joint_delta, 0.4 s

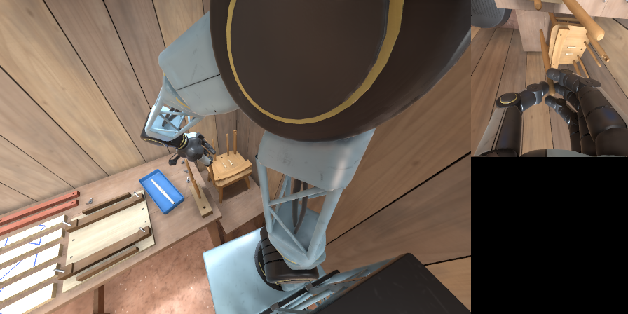R joints -70 6 -40 126 -35 58 42, 512 110 642, 23 -49 -84, 97 20 15, 6, tips 0 -12 175, 30 3 175, 0 17 179, -30 1 175. Torso joints 530. Camera 14 174 1161, 63 -25 -73, -37 -93 0

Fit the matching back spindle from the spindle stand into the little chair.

R585502460534415274263494t500509497i500499499m500486495r500500500
